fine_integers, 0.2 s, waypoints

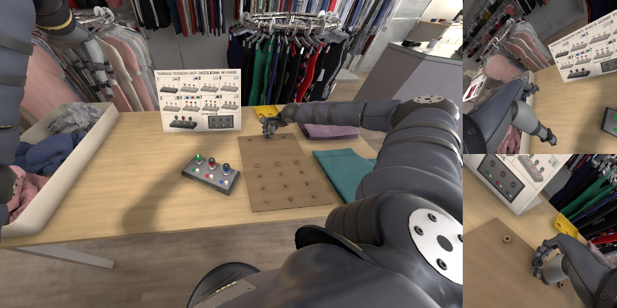R 556 -480 29, 0 0 -100, 97 -25 0, 18, tips 15 31 124, 24 64 125, 6 64 125, -10 41 59, -21 40 54. L 609 47 378, 0 0 -100, -100 0 0, 96, tips 15 12 123, 21 -106 124, 4 -106 125, -13 -107 122, -28 -104 102. Base. Camera 120 -38 543, 59 -32 -74, -47 -88 0
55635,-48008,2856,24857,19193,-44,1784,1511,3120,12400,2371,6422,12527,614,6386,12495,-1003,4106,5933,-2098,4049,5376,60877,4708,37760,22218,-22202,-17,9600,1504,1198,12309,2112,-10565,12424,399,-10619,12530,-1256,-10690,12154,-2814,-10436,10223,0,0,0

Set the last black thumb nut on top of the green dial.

55643,-48015,2894,24856,19194,-45,336,1611,4120,12150,2271,5872,12377,613,5986,12295,-1002,4177,5685,-2095,4096,5182,60879,4710,37759,22218,-22202,-13,9600,1504,1196,12309,2112,-10564,12424,399,-10617,12530,-1256,-10692,12153,-2814,-10436,10223,-2,2,-1
